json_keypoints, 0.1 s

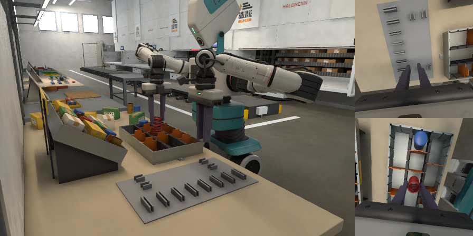R 372 7 966, 0 0 -100, -99 -12 0, 42. L 337 372 987, 0 0 -100, 12 -99 0, 24. Base. Camera 747 1058 1259, -40 -88 -25, -91 41 1
{"right": {"points": [371.6, 6.3, 1086.4, 402.9, 10.5, 966.5, 341.1, 2.8, 966.3]}, "left": {"points": [337.0, 371.9, 1106.9, 339.7, 350.0, 986.9, 334.4, 393.7, 986.9]}, "base": [0.0, 0.0, 0.000]}

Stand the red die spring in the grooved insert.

{"right": {"points": [371.8, 6.4, 1054.4, 398.0, 9.9, 934.5, 346.0, 3.4, 934.4]}, "base": [-0.1, 0.0, 0.000]}
